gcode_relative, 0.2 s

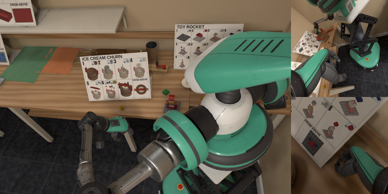R 324 -618 44, 6 11 -99, 90 -44 1, 3, tips 15 33 124, 16 59 125, 7 44 67, -10 40 60, -21 39 54. L 275 316 222, 0 0 -100, 26 97 0, 29, tips 15 -16 124, 15 -77 125, 6 -43 74, -10 -40 66, -22 -39 59. Base. Camera -188 397 1076, 54 -27 -79, -58 -81 -12

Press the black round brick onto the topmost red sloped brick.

T1 G91 G1 X-0.1 Y0.1 Z1.3 A0.0 B0.0 C0.0 S0.0
T1 M100 (middle) 0.0 0.1 -1.4
T1 M100 (little) -0.2 0.6 -1.0
T2 G91 G1 X0.0 Y0.0 Z0.0 A0.0 B0.0 C0.0 S29.6
